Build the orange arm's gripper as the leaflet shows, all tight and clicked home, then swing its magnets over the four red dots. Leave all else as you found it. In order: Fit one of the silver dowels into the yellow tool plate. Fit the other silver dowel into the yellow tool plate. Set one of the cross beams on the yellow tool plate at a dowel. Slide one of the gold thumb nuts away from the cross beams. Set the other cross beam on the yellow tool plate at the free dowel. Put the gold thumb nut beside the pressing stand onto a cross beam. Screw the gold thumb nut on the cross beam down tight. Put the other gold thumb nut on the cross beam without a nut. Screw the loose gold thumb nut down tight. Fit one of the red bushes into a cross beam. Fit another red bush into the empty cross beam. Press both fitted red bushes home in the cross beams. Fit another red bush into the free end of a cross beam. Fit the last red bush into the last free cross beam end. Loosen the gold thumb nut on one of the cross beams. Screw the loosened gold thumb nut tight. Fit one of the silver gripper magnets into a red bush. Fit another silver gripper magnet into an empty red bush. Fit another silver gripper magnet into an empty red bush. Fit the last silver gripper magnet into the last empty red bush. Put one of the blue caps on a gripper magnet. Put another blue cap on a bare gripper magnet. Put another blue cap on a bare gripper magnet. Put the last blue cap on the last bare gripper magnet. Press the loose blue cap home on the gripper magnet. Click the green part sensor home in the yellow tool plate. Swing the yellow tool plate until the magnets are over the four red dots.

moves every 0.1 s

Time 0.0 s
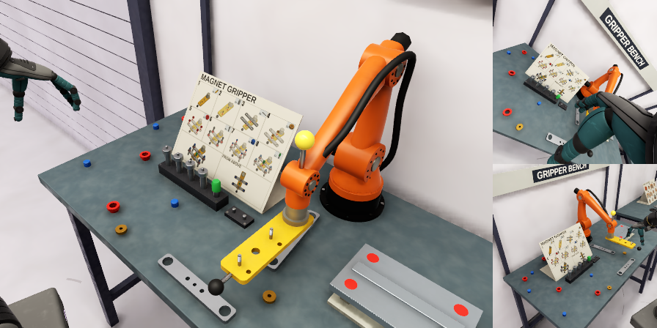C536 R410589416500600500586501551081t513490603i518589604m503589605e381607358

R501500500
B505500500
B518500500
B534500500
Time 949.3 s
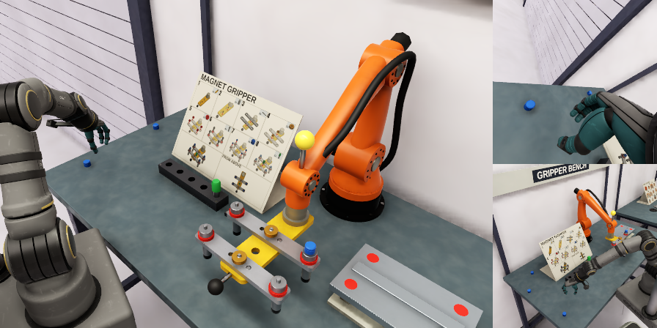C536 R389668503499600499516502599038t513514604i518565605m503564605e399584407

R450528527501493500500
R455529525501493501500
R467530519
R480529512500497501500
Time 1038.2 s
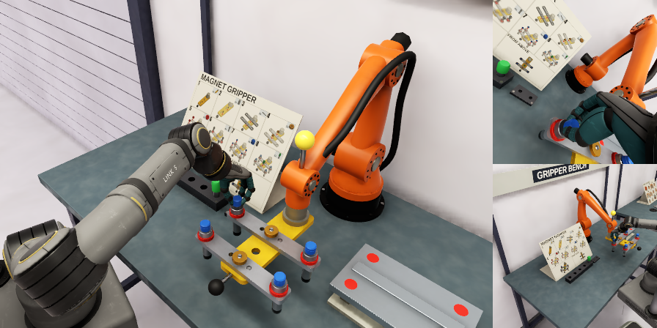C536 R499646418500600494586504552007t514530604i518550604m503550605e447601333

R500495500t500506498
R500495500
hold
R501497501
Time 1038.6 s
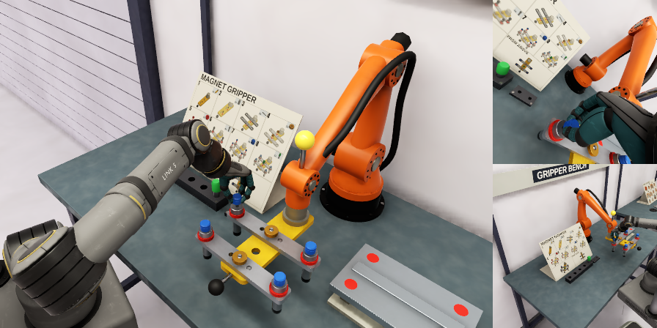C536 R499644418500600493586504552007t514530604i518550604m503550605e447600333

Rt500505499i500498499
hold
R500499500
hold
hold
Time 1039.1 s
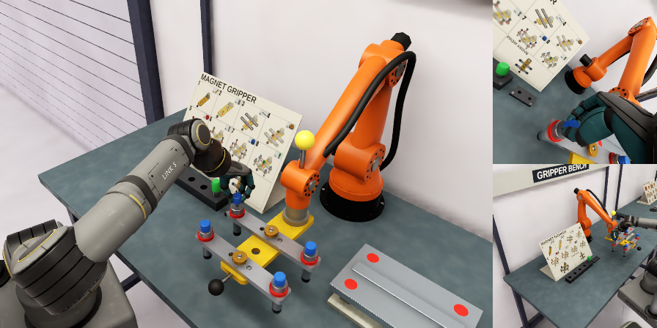C536 R499644418500600493586503552008t514529604i518550604m503550605e447600333

hold
R500501500
R500501500500500499500
R500502500501500497500
R500501500501500496500e498503496
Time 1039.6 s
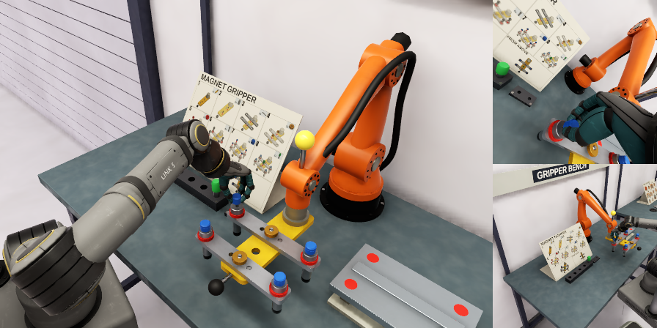C536 R499644418501600494586503552008t514529604i518550604m503550605e446600333

R500502500
R501502500501500498500
R501502500
hold
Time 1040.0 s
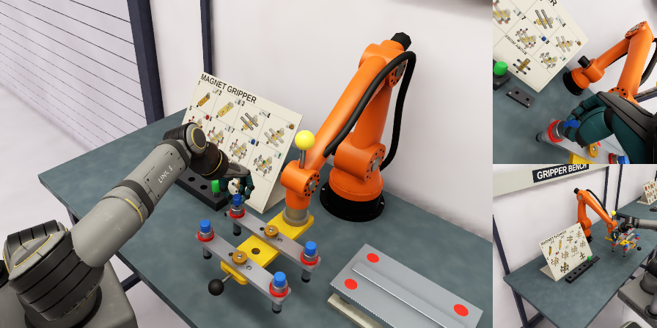C536 R499645418504600495586499552008t514529604i518550604m503550605e446601332

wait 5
R500501501
hold
R501502501t500506498i499497500m500495498
R501503500
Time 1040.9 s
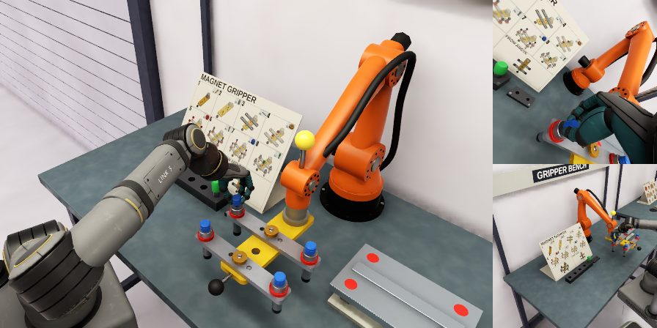C536 R499645418504600495586499552008t514529604i518550604m503550605e446601332

hold
R501503499
R501502500
R501503500
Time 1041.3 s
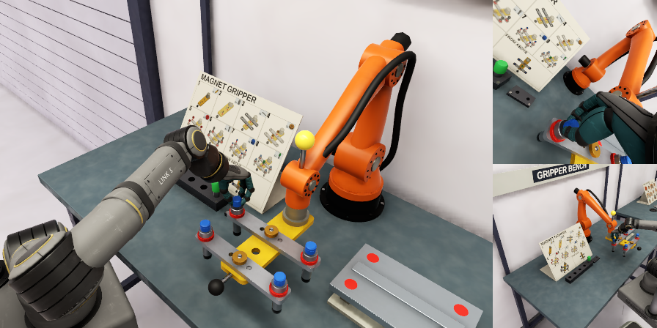C536 R499646418504600495586499552007t515530604i517550605m503549605e446601332

R501502500
R501502500
hold
hold
hold
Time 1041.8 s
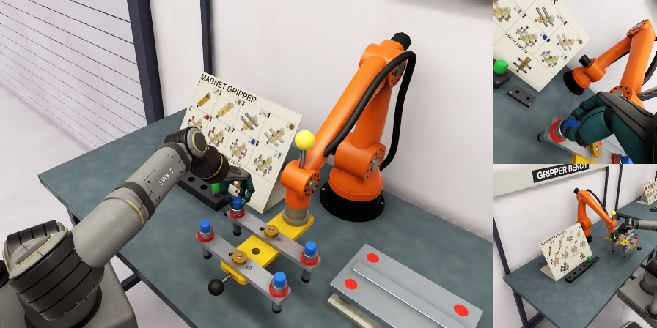C536 R499647418504600495586499552007t515529604i517549605m503549605e446601332

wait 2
Rt499503499i500498499m500498499
Rt499500500i500499500m500499500
Rt500499500i500501500m500501500
Rt500498500i500502500m500502500
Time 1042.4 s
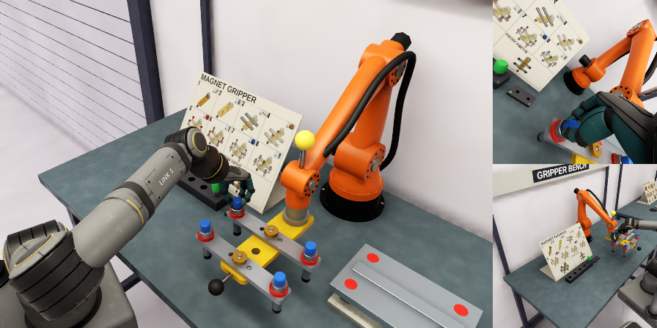C536 R499647418504600495586499552009t514528604i517550605m503549605e446601332

Rt500498500i500503500m500503500
Rt500497500i500504500m500503500
Rt499491500i500509500m500510500
R500500500t499492500
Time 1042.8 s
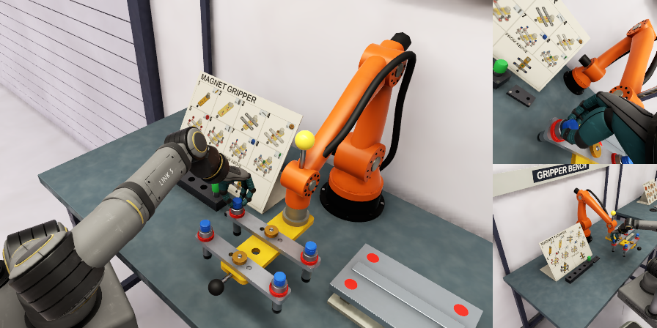C536 R499647418504600495586499552017t514525604i517554605m503554605e446601332

hold
Rt499497500
hold
hold
Rm501500500
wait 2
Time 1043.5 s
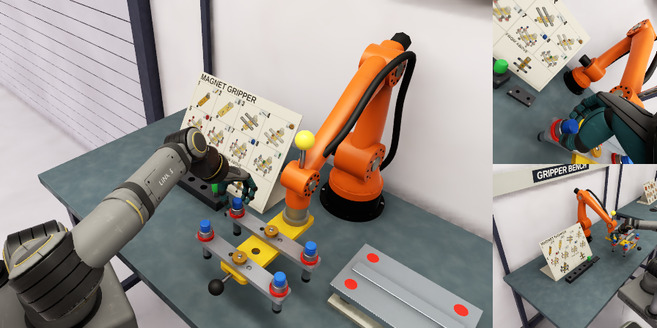C536 R499647418504600495586499552030t513518604i517560605m504561605e446601332

hold
R500498501
R500497501
R500494502
R501492501
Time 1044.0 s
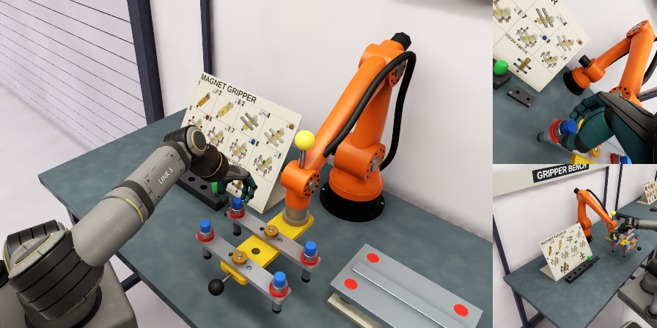C536 R499646418504600495586499552030t513518604i517560605m504561605e446601332

R501490501501500501500
R501490500
R501492499502500503500
R502494499503500503500
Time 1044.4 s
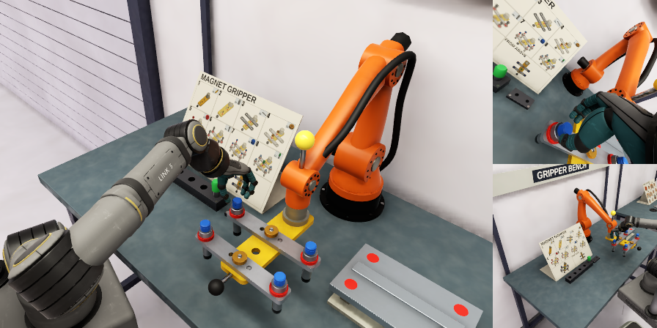C536 R499643418502600496586500552030t513518604i517560605m504561605e446601332

R502495499503500503500
R501496499503500502500
hold
hold
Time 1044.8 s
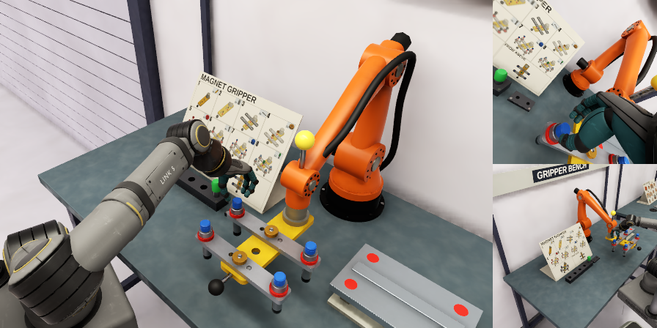C536 R499642418500600499586500552030t513518604i517560605m504561605e446602331

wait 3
Rt500504501i501496501m500495500
hold
Rt500505500m500495500
Rt500506500i500494500m500494500
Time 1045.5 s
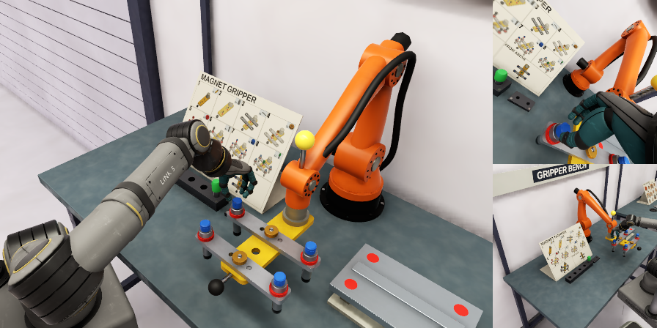C536 R499642418500600500586500552023t513521605i518557606m504556605e446602331

Rt500506500i500493500m500495500
Ri500493500m500494500
Rt500506500i500493500m500494500
Rt500506499i500493499m500494499
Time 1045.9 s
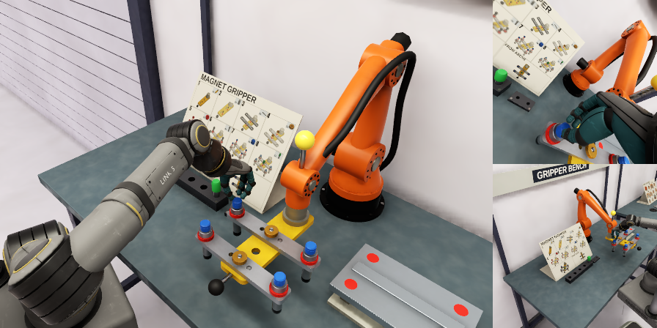C536 R499642418500600500586500552010t513527605i518549606m504550606e446602331

Rt499506499i500493499m500494499
Rt499506500i500494500m500495500
Rm500496500
Rt500504500m500497500
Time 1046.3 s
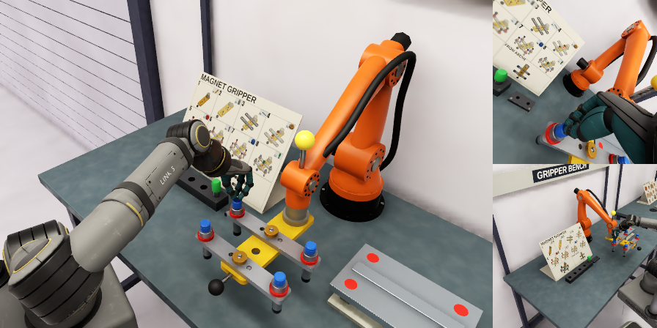C536 R499642418500600500586500552000t512533605i518543605m504544605e446602331

Rt501508497i499494498m500497499
Rt503519491i498487494m500494497
Rt504529484i497480490m500490495
Rt505530482i497478488m501490494
